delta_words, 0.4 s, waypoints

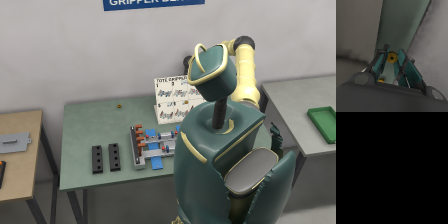R 164 1502 1846, 1 100 0, -18 0 98, 23. Base. Camera 1568, 1 68 73, 100 -2 0

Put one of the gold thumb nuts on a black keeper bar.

R right 1 up 134 tipaway 0 close 8 B500500500
